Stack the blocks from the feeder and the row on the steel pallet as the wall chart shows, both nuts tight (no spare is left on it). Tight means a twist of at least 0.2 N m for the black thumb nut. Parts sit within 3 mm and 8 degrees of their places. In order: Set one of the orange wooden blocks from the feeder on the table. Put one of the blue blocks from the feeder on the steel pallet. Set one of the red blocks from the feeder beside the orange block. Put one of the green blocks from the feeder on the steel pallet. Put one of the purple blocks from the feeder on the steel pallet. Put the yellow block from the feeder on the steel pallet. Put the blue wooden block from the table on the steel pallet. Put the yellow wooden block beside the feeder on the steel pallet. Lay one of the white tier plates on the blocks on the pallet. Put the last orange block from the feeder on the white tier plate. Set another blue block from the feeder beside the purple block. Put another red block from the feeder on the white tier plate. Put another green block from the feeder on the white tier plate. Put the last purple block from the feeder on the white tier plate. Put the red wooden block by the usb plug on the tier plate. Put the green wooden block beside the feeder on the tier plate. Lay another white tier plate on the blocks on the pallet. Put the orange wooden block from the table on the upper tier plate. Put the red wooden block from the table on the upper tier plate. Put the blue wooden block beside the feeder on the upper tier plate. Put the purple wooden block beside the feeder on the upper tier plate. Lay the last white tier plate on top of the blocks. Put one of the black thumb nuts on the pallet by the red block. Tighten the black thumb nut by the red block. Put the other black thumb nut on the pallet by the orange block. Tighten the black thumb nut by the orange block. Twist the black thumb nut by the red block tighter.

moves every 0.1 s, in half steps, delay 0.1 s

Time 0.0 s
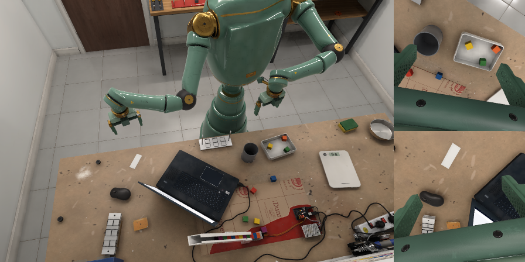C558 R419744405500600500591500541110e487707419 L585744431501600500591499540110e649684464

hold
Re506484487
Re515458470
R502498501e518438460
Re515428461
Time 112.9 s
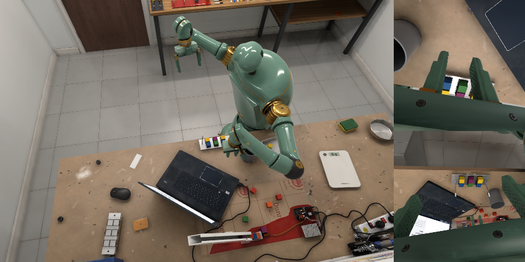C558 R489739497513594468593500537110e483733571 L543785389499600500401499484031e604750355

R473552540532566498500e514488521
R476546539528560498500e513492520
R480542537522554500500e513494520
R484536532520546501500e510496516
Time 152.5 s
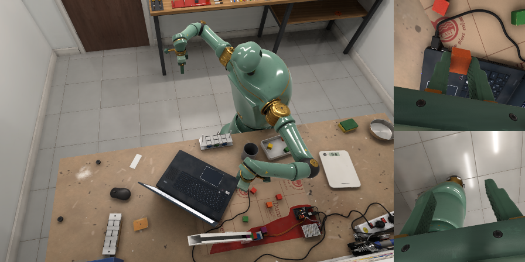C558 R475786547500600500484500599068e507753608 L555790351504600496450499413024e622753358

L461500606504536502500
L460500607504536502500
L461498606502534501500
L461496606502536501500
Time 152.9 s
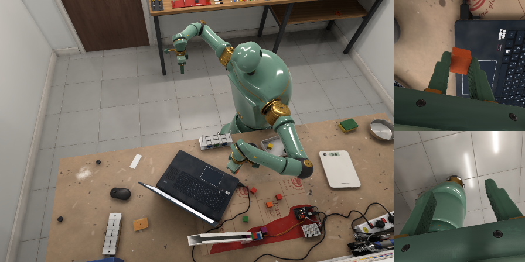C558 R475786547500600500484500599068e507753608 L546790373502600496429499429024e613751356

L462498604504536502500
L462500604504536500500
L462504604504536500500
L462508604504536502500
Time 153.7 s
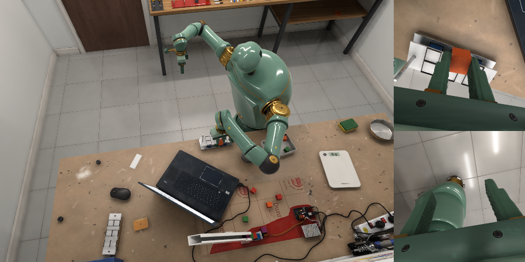C558 R475786547500600500484500599068e507753608 L530794415500600498404499473024e575748361

L492548530
L499540511502504501500
L501522503
hold
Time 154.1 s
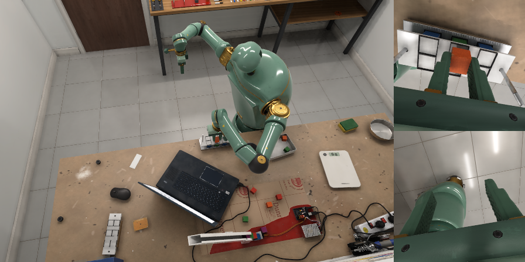C558 R475786547500600500484500599068e507753608 L527803423499600499401499484024e568755364

hold
hold
L504504502
L503508504
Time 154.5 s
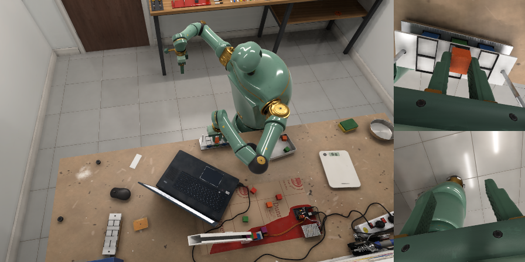C558 R475786547500600500484500599068e507753608 L527804423499600500401499484024e568756364

L503508504
L501508503
L501508503
L500508500
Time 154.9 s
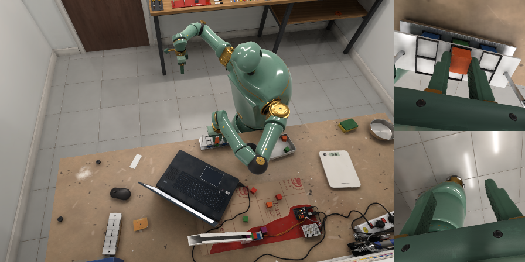C558 R475786547500600500484500599068e507753608 L527806424499600500401499484024e568757364

hold
hold
L500502500500500500515
L500502500500500500507
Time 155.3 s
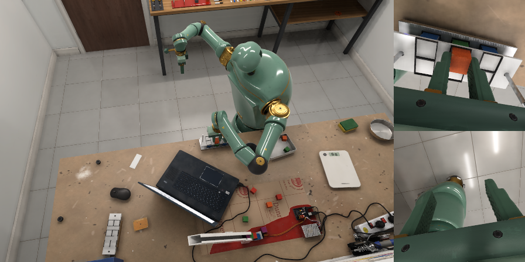C558 R475786547500600500484500599068e507753608 L527807424499600500401499484024e568758364

hold
hold
L502494501
L502474501
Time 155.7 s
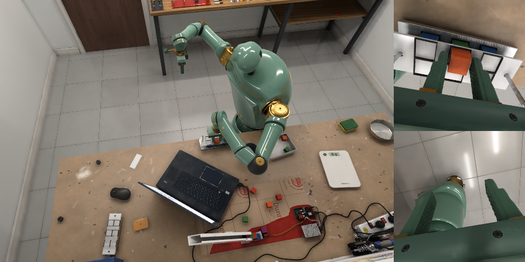C558 R475786547500600500484500599068e507753608 L527807424499600500401499484031e568759364

L504454497
L514442480504490502500
L525444459508480502500
L536458433513472502500
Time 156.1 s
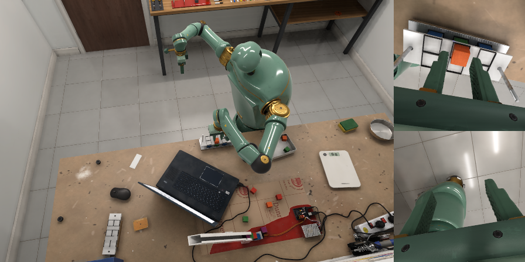C558 R475786547500600500484500599068e507753608 L529798421498600501402499479031e570752363

L540474415514466503515
L544488406515464505500
L546494402513464506500
L545500400513464506500
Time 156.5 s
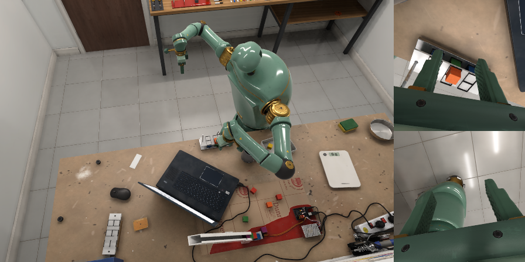C558 R475786547500600500484500599068e507753608 L538793403493599511410499456046e595752356

L544502397513464506500
L543502399512464508500
L545500400511462510500
L546498398511462510500
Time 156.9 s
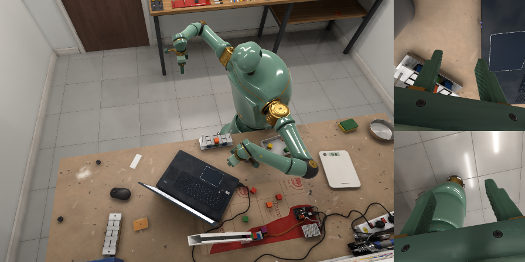C558 R475786547500600500484500599068e507753608 L547793382484597518425499434046e622755358

L547496396508464511500
L547498396508464511500
L545500395507464512500
L547500396507464512500e548506526
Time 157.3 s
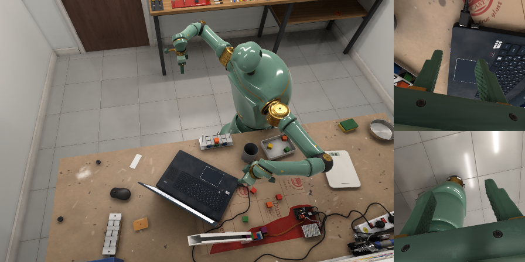C558 R475786547500600500484500599068e507753608 L557793359471594519445500416046e640755365

L549502397505464513500
L547500396505464513500
L546498393505464513500
L543498394504464515500
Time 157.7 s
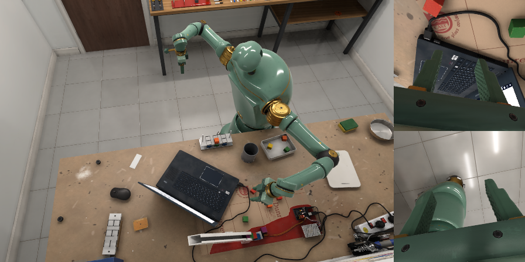C558 R475786547500600500484500599068e507752608 L567793337457589514469500405046e649756370

L543502396502462514500
L539506394499462515500e498508499
L534510394499464515500e490510493
L524518398499466515500e482510487
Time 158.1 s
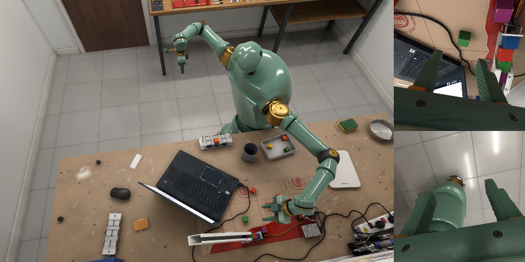C558 R475786547500600500484500599068e507753608 L576794315445584502496500400046e650756371

L512526408498468513500
L492538436498476508500
L471546463497486505500
L466542483
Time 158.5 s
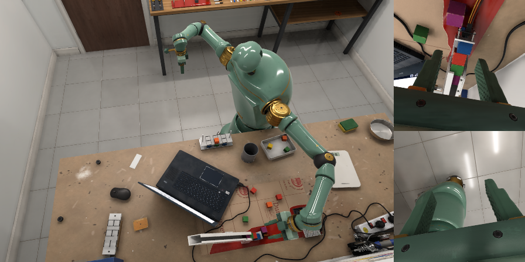C558 R475786547500600500484500599068e507753608 L578800298439579491515500401046e645757367

L472532493
L480518499
hold
hold
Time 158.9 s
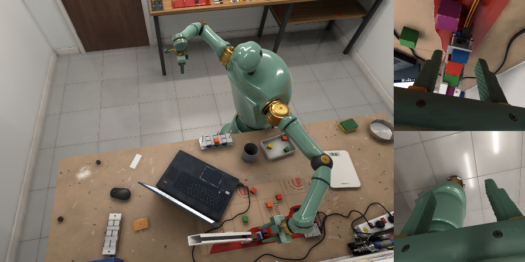C558 R475786547500600500484500599068e507753608 L573806296439578489516500401046e642758365

hold
L490510497
L483522494
L483524494
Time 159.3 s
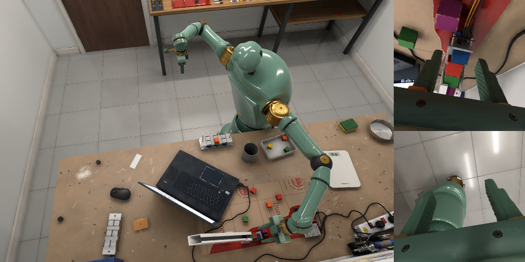C558 R475786547500600500484500599068e507753608 L572808296439578489516499401046e641758365

L488518496
hold
L497502501
hold
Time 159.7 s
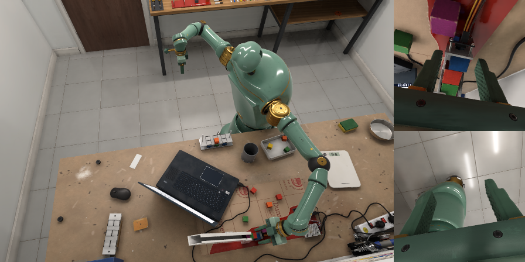C558 R475786547500600500484500599068e507753608 L569811295439578489516499401046e638758363

L500500500500500500460
L502498501500500500460
L502498501500500500460
L502498501500500500490
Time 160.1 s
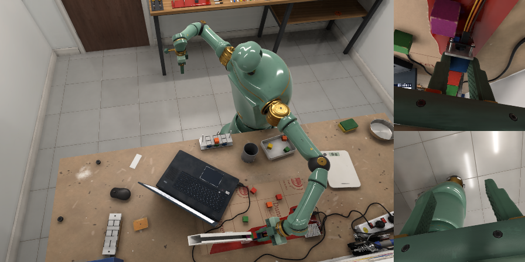C558 R475786547500600500484500599068e507753608 L569811295439578489516499401024e638758363

L500498500500500500490
L500498500500500500490
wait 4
L504492502501500494500
L507486504503500486500
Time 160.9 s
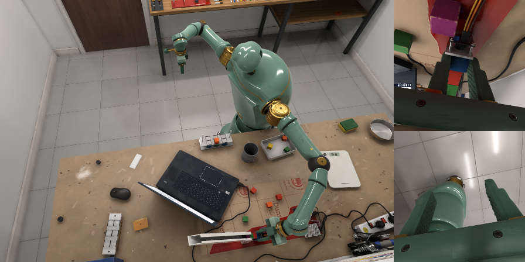C558 R475786547500600500484500599068e507753608 L569811295439579490516499401024e638758363

L505484503507500463500
L502488501510500440500
L498494499510500429500
L498496499510500427500
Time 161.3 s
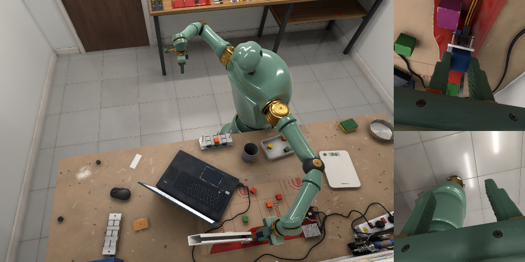C558 R475786547500600500484500599068e507753608 L570808296466594495516500401024e630757360

L498498499510500425500
L503496499510500431500
L514484503504500455500
L527468504
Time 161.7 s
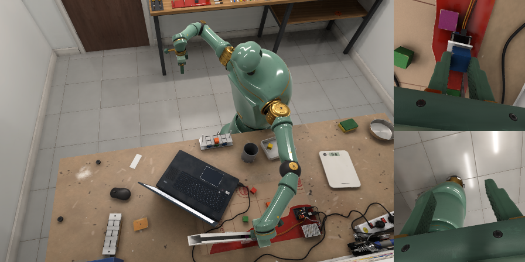C558 R475786547500600500484500599068e507753608 L570807296515599502515500401024e603755355

L537456507498500508500
L534456508498500521500
L522472504498498517500
hold
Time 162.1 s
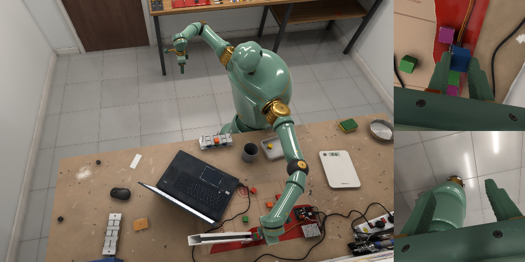C558 R475786547500600500484500599068e507753608 L577799297509600500516499401024e610753356

L500500500502500501500
hold
hold
L496504518499518502500
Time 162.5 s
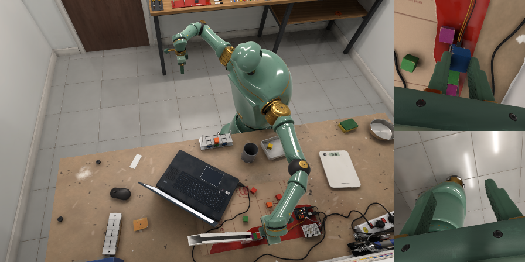C558 R475786547500600500484500599068e507753608 L577798297508600501516500401024e612753356

L491512536498538504500
L491522549500554504500
L490530555504562506500
L486538556504566506500
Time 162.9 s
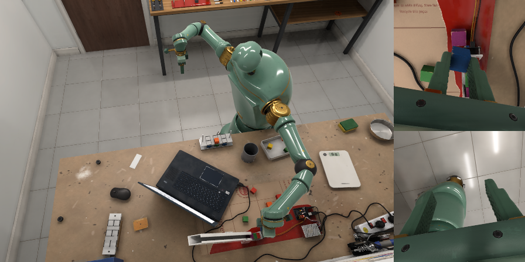C558 R475786547500600500484500599068e507753608 L575802304506600498487499401024e620754357

L486544551503568508500
L491548536504554506500
L495550520504540504500
L496542507503522504500
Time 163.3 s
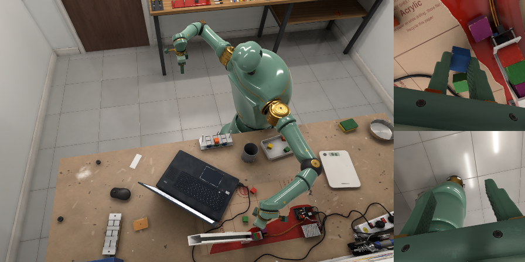C558 R475786547500600500484500599068e507753608 L572812313501600499447499415024e628757359

L499528502
L502514501
hold
L502508501501500498500
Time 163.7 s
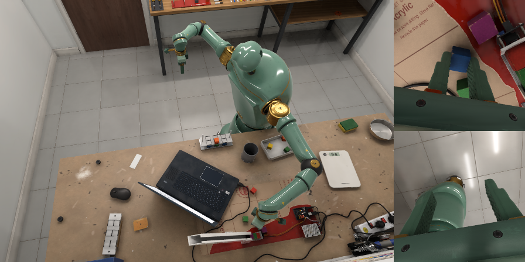C558 R475786547500600500484500599068e507753608 L572816314499600499442499419024e628757359

hold
hold
L502508501500500500515
L502508501500500500512
hold
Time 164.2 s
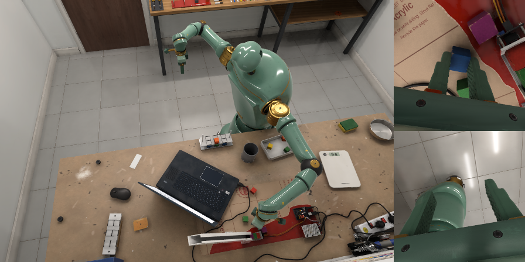C558 R475786547500600500484500599068e507753608 L572816314500600499441499419033e628757359

hold
L502494501
L500478500
L500460500502498501500
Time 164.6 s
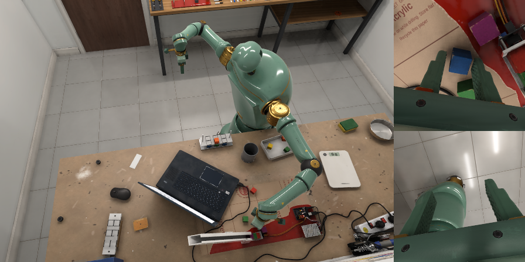C558 R475786547500600500484500599068e507753608 L572817314500600499441499419036e628757359

L501446498506484510500
L505444494514470522500
L508450484516460530500
L513460473516454535510
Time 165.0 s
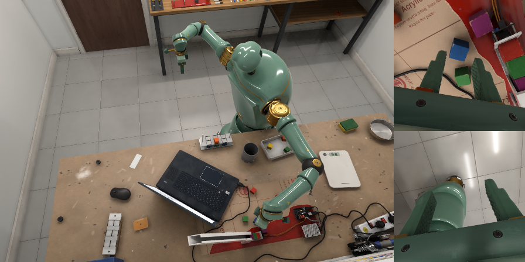C558 R475786547500600500484500599068e507753608 L572807313492600503451499413036e630756360

L518470464514452538500
L521478457511454541500
L517492453505454540500
L511504452503454539500
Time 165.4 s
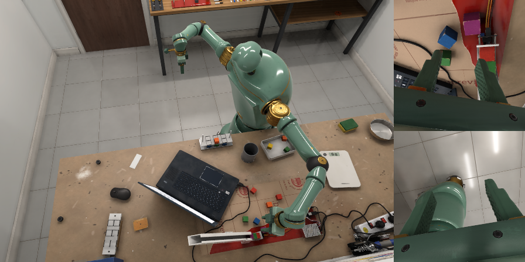C558 R475786547500600500484500599068e507753608 L576800306463593506483500401046e636756362

L496514462500458536500
L484522474497466530500
L480526486496480516500
L481524493499492506500
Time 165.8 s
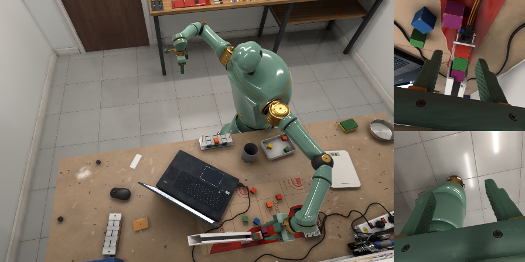C558 R475786547500600500484500599068e507753608 L575803298441580492513500401046e642756366

L487516500
hold
hold
hold
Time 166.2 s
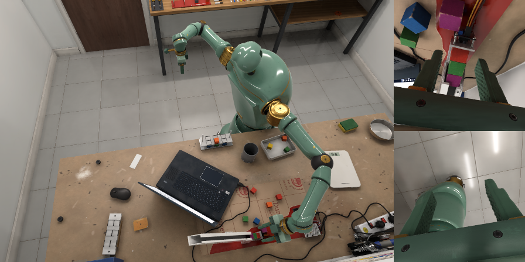C558 R475786547500600500484500599068e507753608 L572806297439579489517500401046e642757365

L490514497500502500500
L480526495
L479528497
L486522497
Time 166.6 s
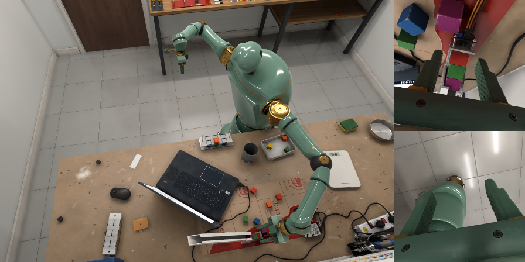C558 R475786547500600500484500599068e507753608 L570809296439579490516500401046e639757364

hold
L497502501
hold
L500498500500500500460
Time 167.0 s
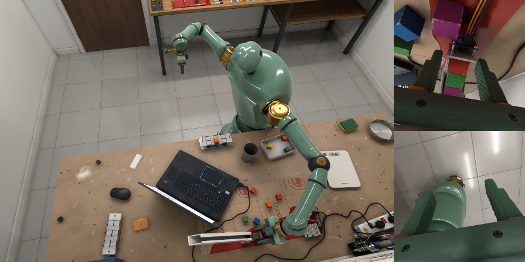C558 R475786547500600500484500599068e507753608 L568812296439579490516500401046e638757363

L500500500500500500460
L500500500500500500466
hold
hold
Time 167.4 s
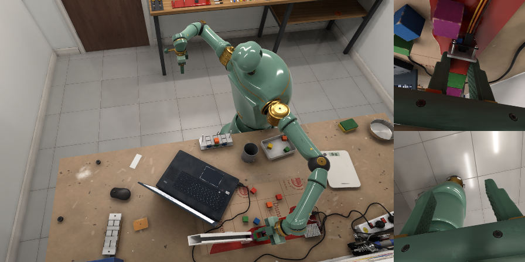C558 R475786547500600500484500599068e507753608 L568812296439579490516500401024e638757363

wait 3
L505492503500502496500
L507486504501502485500
L505484503505500462500
L502488501509500442500
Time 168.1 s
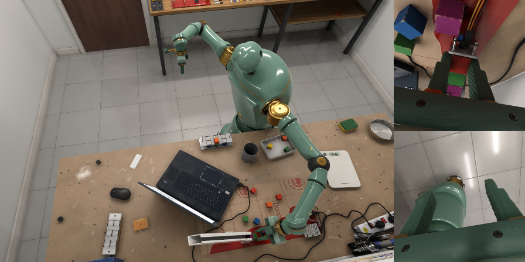C558 R475786547500600500484500599068e507753608 L569810296446584491515499401024e637757363

L501492498510500429500
L501494498510500427500e376488466
L501496498510498427500
L505492498508498430500
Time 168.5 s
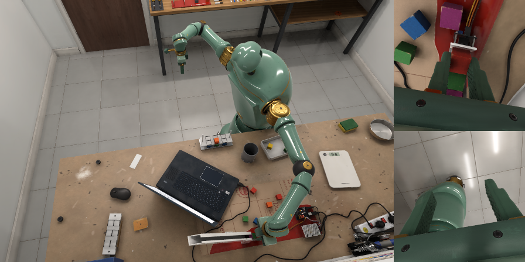C558 R475786547500600500484500599068e507753608 L569809296492600499515500401024e618756357

L514480503505500453500
L526466506502502483500
L537458507498500508500
L535460506497500521500
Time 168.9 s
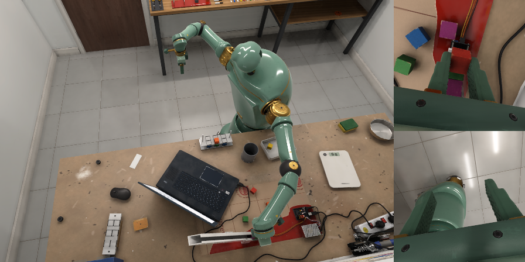C558 R475786547500600500484500599068e507753608 L573804297517598502515499401024e602754356

L521474503498500517500
hold
L499498502
hold
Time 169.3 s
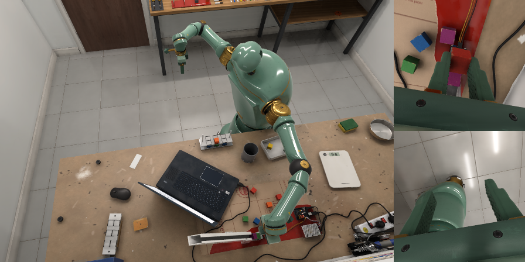C558 R475786547500600500484500599068e507753608 L576799297508600500515499401024e613753356

hold
L496478513500506500500
L486460529500514500500
L474458556501524503500
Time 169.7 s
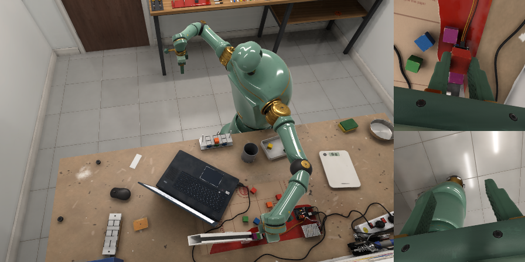C558 R475786547500600500484500599068e507753608 L576797299508600500512499401024e614752356

L462466582501530503500
L455476596502534501500
L452484601504534502500
L451494603504536502500
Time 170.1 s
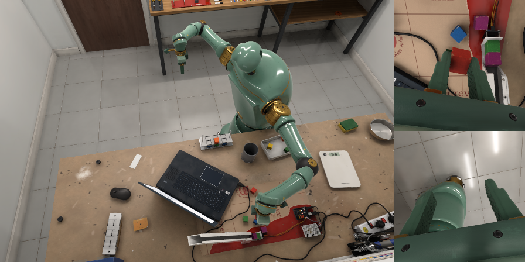C558 R475786547500600500484500599068e507753608 L567790316507600497490498401024e621752357

L453500604504536502500
L453502604504536502500
L451502603504536502500
L452500601502536501500e479488494
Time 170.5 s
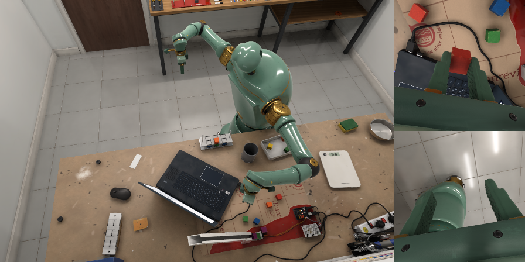C558 R475786547500600500484500599068e507753608 L557790337505600496464498407024e622752358

L452500601504536502500
L454500602504536502500
L454504602504534502500
L452502601504534502500
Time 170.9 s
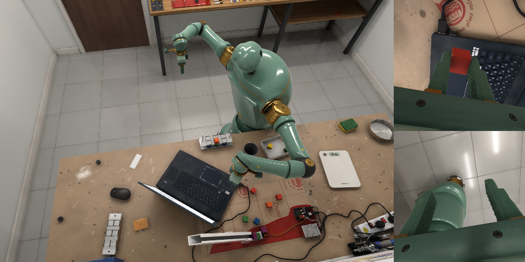C558 R475786547500600500484500599068e507753608 L547790358503600496442499419024e617750357

L450500605504536502500
L450498605502536501500
L449500604502536501500
L450500605504536502500
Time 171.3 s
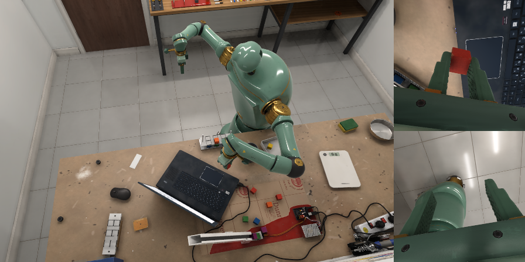C558 R475786547500600500484500599068e507753608 L536790380502600496423499436024e604748356

L451498608504536502500e412478515
L451500608504536502500e407484521
L450504605504536502500e404490528
L452512601504536502500e406502532
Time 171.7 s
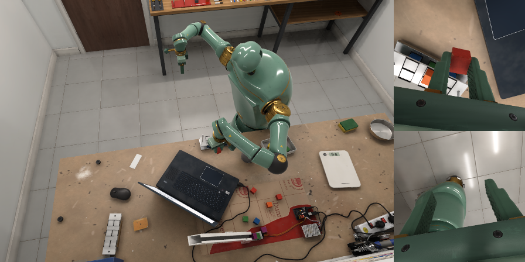C558 R475786547500600500484500599068e507753608 L526791402500600497409499459024e585744359

L456520594504534502500
L464536573504530502500
L475550555504522502500
L488550528502512501500
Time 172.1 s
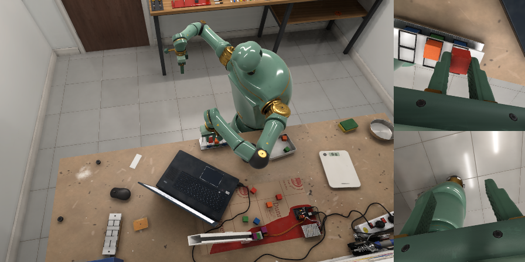C558 R475786547500600500484500599068e507753608 L517797419500600499402500481024e567746366

L497540510
L501524503
hold
hold
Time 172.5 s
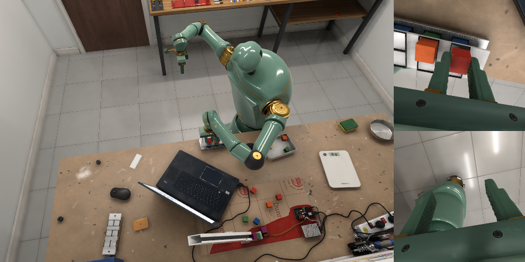C558 R475786547500600500484500599068e507753608 L516804421499600499401499484024e563752367

hold
L502506501
L501512503
L501512503
L502510501
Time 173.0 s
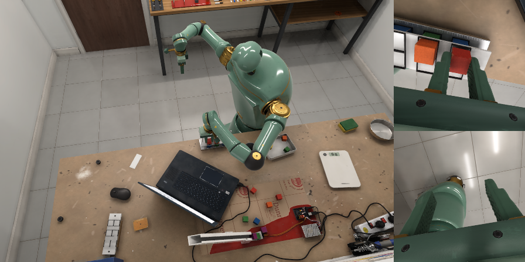C558 R475786547500600500484500599068e507753608 L516805422499600499401499484024e563753367

L502510501
L502508501
hold
hold
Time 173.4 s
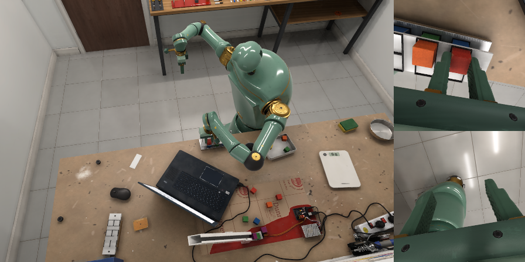C558 R475786547500600500484500599068e507753608 L516807422499600499401499484024e563754367

L502504501500502500514
L502504501500502500507
hold
L497500501
